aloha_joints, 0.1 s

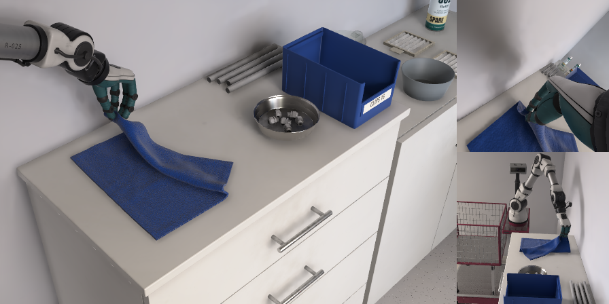R joints 25 25 -44 102 23 24 -5, 595 -647 1055, 0 0 -100, 29 -96 0, 1, tips 15 36 126, 22 53 126, 4 52 126, -13 47 122. Camera -342 -94 1783, 57 -54 -62, -69 -73 0
[0.430, 0.429, -0.760, 1.783, 0.394, 0.416, -0.079, 0.01, 0.015, 0.036, 0.126, 0.022, 0.053, 0.126, 0.004, 0.052, 0.126, -0.013, 0.047, 0.122]

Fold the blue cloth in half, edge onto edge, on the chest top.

[0.431, 0.430, -0.759, 1.782, 0.394, 0.417, -0.079, 0.00, 0.016, 0.049, 0.122, 0.021, 0.044, 0.123, 0.004, 0.049, 0.124, -0.013, 0.047, 0.122]
